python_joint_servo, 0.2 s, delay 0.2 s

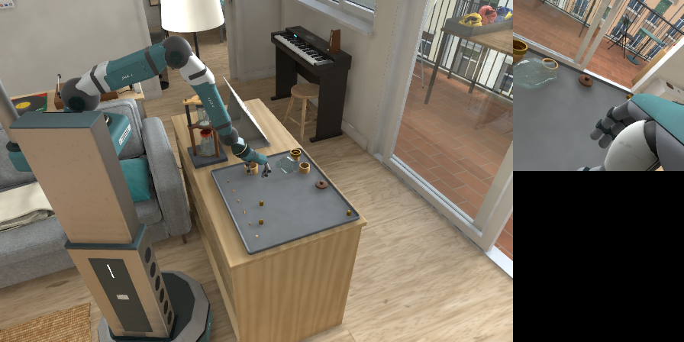R joints 77 65 98 -17 15, 205 -548 167, 14 8 -99, 2 -100 -8, 38, tips 15 20 124, 21 73 125, 4 73 125. Torso joints 914. Base. Camera -968 -638 1094, 79 6 -62, 5 -100 -4
arm.servo_j([1.352, 1.132, 1.718, -0.293, 0.255])
arm.gripper.move(0.038)
arm.move_thumb(0.015, 0.020, 0.124)
arm.move_index(0.021, 0.073, 0.125)
arm.move_middle(0.004, 0.073, 0.125)
torso.move(0.914)
base.move(0.000, 0.000, 0.000)

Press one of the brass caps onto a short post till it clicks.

arm.servo_j([1.362, 1.160, 1.699, -0.326, 0.198])
